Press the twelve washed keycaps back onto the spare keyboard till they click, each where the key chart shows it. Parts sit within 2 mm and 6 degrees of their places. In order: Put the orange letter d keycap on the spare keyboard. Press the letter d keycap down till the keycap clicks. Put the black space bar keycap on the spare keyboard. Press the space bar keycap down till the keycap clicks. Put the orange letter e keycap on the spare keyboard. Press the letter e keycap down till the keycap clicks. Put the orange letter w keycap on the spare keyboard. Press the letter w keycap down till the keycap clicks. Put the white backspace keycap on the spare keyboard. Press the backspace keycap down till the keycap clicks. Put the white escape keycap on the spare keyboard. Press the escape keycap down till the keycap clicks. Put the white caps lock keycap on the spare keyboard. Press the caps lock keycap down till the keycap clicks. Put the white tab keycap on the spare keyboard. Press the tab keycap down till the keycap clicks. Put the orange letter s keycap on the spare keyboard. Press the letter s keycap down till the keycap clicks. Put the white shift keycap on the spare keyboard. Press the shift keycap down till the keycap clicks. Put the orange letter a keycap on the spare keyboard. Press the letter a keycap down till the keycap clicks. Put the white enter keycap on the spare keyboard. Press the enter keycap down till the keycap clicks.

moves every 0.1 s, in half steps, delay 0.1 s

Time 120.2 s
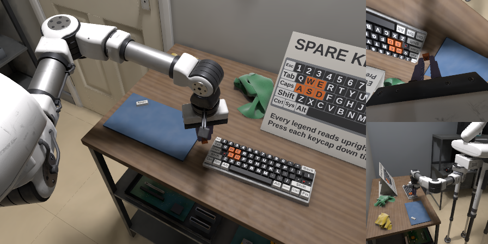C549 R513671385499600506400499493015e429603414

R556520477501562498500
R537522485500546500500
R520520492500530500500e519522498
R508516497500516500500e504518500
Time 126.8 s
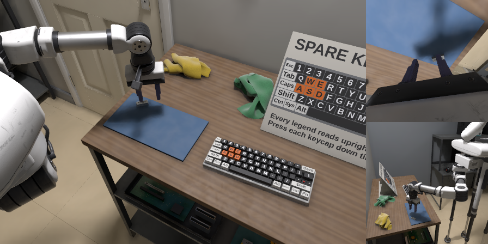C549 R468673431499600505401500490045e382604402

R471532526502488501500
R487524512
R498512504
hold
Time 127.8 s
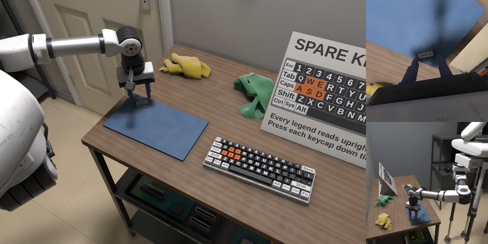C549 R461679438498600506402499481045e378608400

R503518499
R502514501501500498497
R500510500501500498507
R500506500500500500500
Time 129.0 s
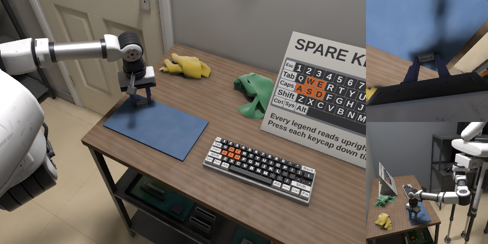C549 R461683438498600506402500481039e379610401

hold
R500500500500500500497
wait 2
R500490500
R503478499
R515470488500504500500
R536466473500508500500
R564470454500512500500
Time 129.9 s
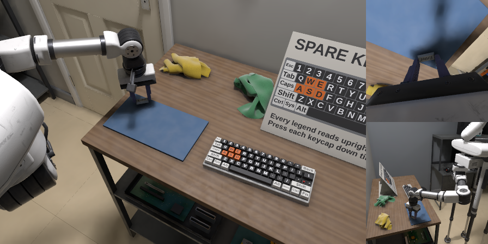C549 R462679437499600506402500482039e379608401

R585474438500514500500
R598478426500516500500
R601480425500516500500e584498534
R601486425500516500500
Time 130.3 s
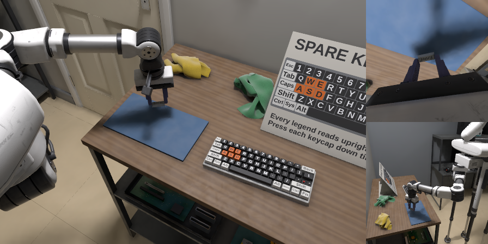C549 R479674425499600507400500492039e391605407

R601488425500516500500
R602490426498516499500
R603494429498516499500
R605494430500516500500
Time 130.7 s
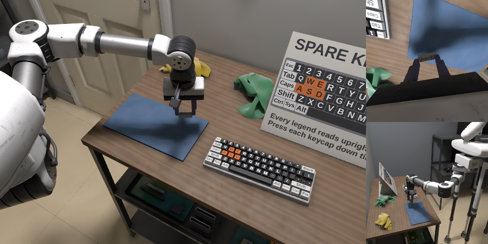C549 R501671409500600507400499504039e411605413

R604494427500516500500
R601494424500516500500
R599496425500518500500e612512487
R599498425499518497500e609512479
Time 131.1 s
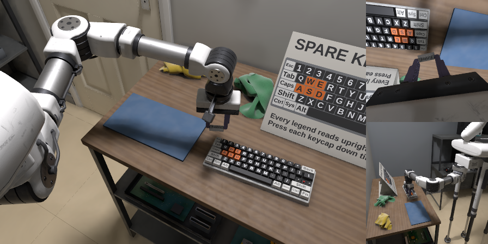C549 R524670394500600507401499516039e436604414

R600502423499516497500
R602506422501516498500
R603506420500516500500
R602510422500516500500
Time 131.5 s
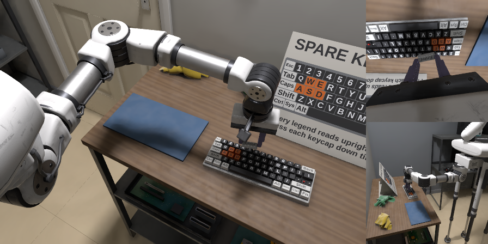C549 R545670378501600506404499528039e461606408

R599512425501516498500
R591514432499516497500
R581516442499514497500
R558522460501510498500
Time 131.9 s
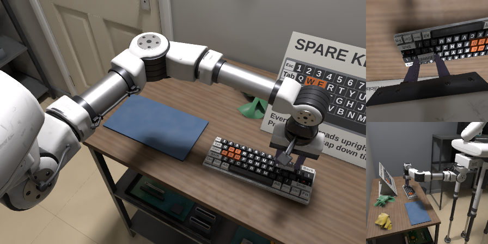C549 R567672362501600506408499539039e483608395

R534526477501506498500
R515520492
R505512498
R502506501500500500500
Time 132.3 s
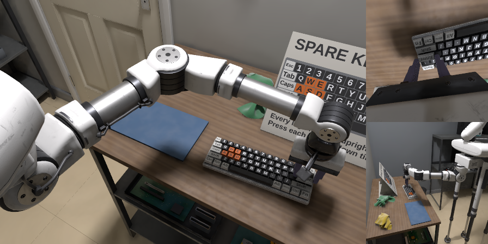C549 R575677356502600506410499544039e491610388

hold
hold
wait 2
R499506502
R499510502
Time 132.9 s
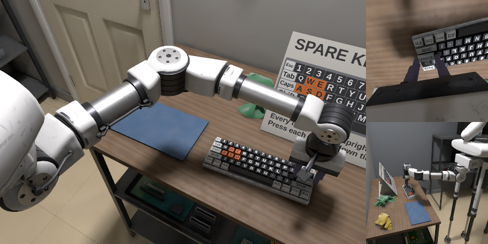C549 R576677356502600506410499544039e491611388

hold
R500502500
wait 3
R500500500500500500505
hold
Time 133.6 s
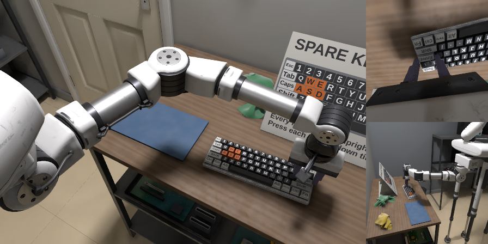C549 R576679356502600506410499544039e491611388

hold
hold
R499498497496500503500
R496492491488500505500
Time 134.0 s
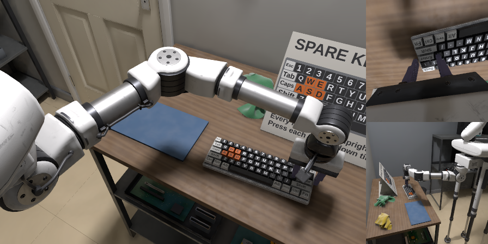C549 R576679356502600506410499544044e491611388

R496492489488500505460
R498496495495500502460
R501498498497500501460
R500500500500500500500
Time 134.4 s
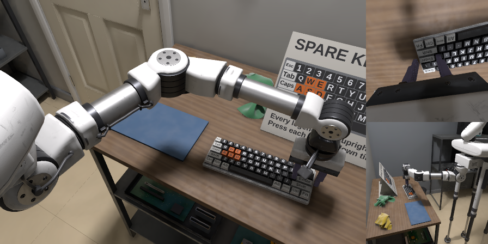C549 R575678354500600500410500544044e491612388

hold
R500500500500500500467
hold
hold
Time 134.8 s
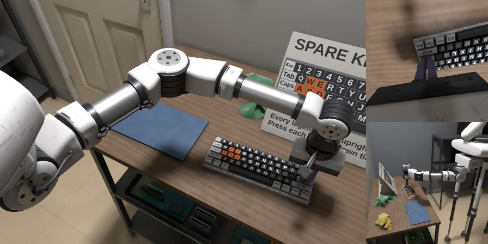C549 R575677355499600500410500544000e491612388

R500504500
R500508500
R502512501
R502514501
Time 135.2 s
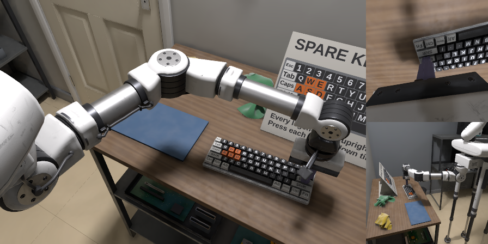C549 R575679355499600499410500544000e491613388

R499514502
R499518502
hold
R499518502
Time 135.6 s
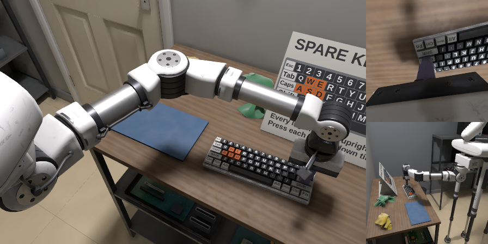C549 R575679355500600499410500544000e491613388

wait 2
R499502502
R499484502502500501540
R495462502
R487442498500500500500
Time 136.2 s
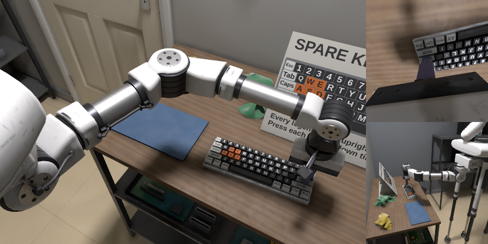C549 R575677355499600500410499544000e491612388

R467428494
R451418491e468464528
R438420489
R438430489
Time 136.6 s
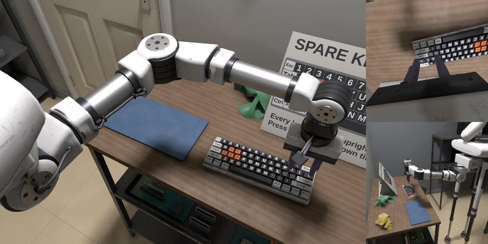C549 R567661353500600500410500544040e487605392

R451450491
R466468492
R483484494
hold
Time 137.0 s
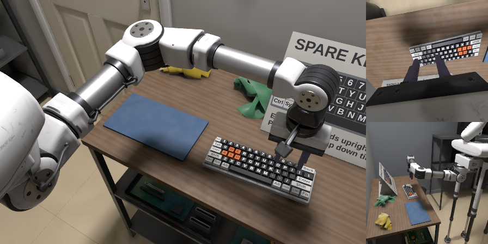C549 R558651351500600500410500544040e480599397

hold
hold
hold
hold
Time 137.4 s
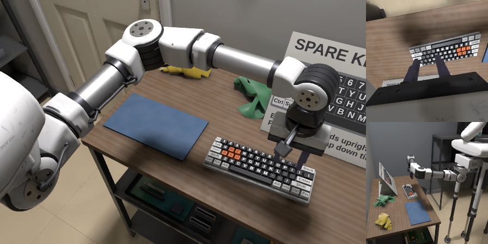C549 R558651351499600500410499544040e480599397

hold
hold
hold
hold
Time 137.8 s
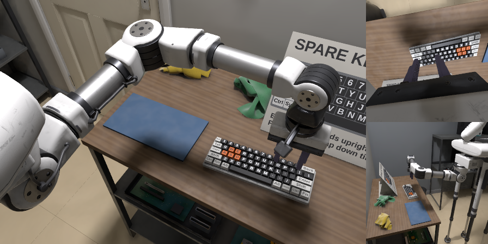C549 R558651351499600500410499544040e480599397

done
